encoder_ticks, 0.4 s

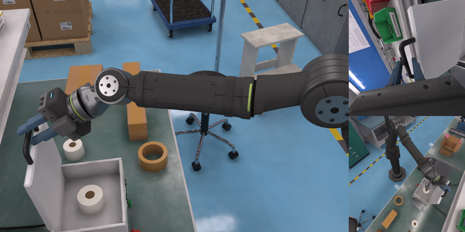R joints -22 42 53 41 32 42, 767 386 1184, 62 63 -47, -33 -33 -88, 28. Camera 204 631 1722, 43 -60 -68, -81 -59 0
1797,2528,2647,2514,2409,2530,28

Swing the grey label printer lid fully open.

1802,2505,2673,2523,2410,2518,28
